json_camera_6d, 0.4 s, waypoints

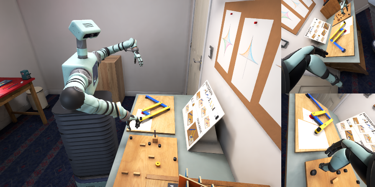R -46 211 1013, 4 89 46, 84 -28 46, 31, tips 13 17 105, 18 61 105, 4 61 105. L -24 -276 1521, 5 88 47, -57 -36 74, 81, tips 13 10 103, 18 -89 104, 3 -90 105. Base. Camera 734, -5 -88 -46
{"right": {"position": [-0.046, 0.211, 1.013], "rotation": [-0.541, -0.368, 0.756, 0.840, -0.283, 0.463], "gripper": 0.031, "thumb": [0.013, 0.017, 0.105], "index": [0.018, 0.061, 0.105], "middle": [0.004, 0.061, 0.105]}, "left": {"position": [-0.024, -0.276, 1.521], "rotation": [-0.822, 0.300, -0.484, -0.568, -0.361, 0.740], "gripper": 0.081, "thumb": [0.013, 0.010, 0.103], "index": [0.018, -0.089, 0.104], "middle": [0.003, -0.090, 0.105]}, "base": [0.000, 0.000, 0.000]}

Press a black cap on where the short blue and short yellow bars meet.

{"right": {"position": [-0.062, 0.251, 1.006], "rotation": [-0.422, -0.407, 0.810, 0.906, -0.230, 0.356], "gripper": 0.031, "thumb": [0.013, 0.017, 0.105], "index": [0.018, 0.061, 0.105], "middle": [0.004, 0.061, 0.106]}, "left": {"position": [-0.024, -0.276, 1.521], "rotation": [-0.822, 0.300, -0.484, -0.567, -0.360, 0.741], "gripper": 0.081, "thumb": [0.013, 0.010, 0.103], "index": [0.018, -0.089, 0.104], "middle": [0.003, -0.089, 0.105]}, "base": [0.000, 0.000, 0.000]}
